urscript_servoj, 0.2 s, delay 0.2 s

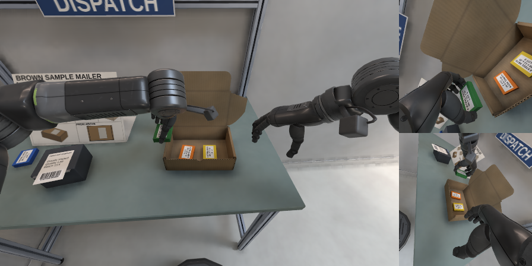R joints 72 70 -44 127 96 -78 7, 371 -221 181, 0 0 -100, 66 75 0, 76, tips 15 1 125, 21 92 126, 4 92 126, -13 93 122, -27 94 107. L joints 104 24 -89 110 61 -102 71, 476 82 155, 2 34 -94, -100 6 0, 67, tips 16 -7 125, 21 -89 125, 5 -89 126, -12 -82 122, -27 -84 109. Torso joints 278. Base. Head -4 40. Camera 103 -6 493, 72 -5 -69, -7 -100 0
servoj([1.2562, 1.2239, -0.7649, 2.2214, 1.6766, -1.3671, 0.1274]) # right
rq_move(52) # right
set_thumb([0.015, 0.001, 0.125]) # right
set_index([0.021, 0.092, 0.126]) # right
set_middle([0.004, 0.092, 0.126]) # right
set_ring([-0.013, 0.093, 0.122]) # right
set_little([-0.027, 0.094, 0.107]) # right
servoj([1.8091, 0.4133, -1.5603, 1.9152, 1.0571, -1.7833, 1.2396]) # left
rq_move(78) # left
set_thumb([0.016, -0.007, 0.125]) # left
set_index([0.021, -0.089, 0.125]) # left
set_middle([0.005, -0.089, 0.126]) # left
set_ring([-0.012, -0.082, 0.122]) # left
set_little([-0.027, -0.084, 0.109]) # left
set_torso([0.278])
set_base([0.000, 0.000, 0.0000])
set_head([-0.0674, 0.7068])

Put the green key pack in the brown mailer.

servoj([1.1979, 1.3167, -0.7455, 2.2222, 1.6044, -1.2411, 0.2255]) # right
rq_move(82) # right
set_thumb([0.015, 0.007, 0.125]) # right
set_index([0.021, 0.086, 0.125]) # right
set_middle([0.004, 0.085, 0.126]) # right
set_ring([-0.013, 0.085, 0.122]) # right
set_little([-0.027, 0.088, 0.109]) # right
servoj([1.7880, 0.1230, -1.6136, 1.6861, 1.0406, -1.7667, 1.3210]) # left
rq_move(118) # left
set_thumb([0.017, -0.031, 0.122]) # left
set_index([0.021, -0.074, 0.124]) # left
set_middle([0.005, -0.080, 0.125]) # left
set_ring([-0.012, -0.081, 0.122]) # left
set_torso([0.277])
set_base([0.000, 0.000, 0.0001])
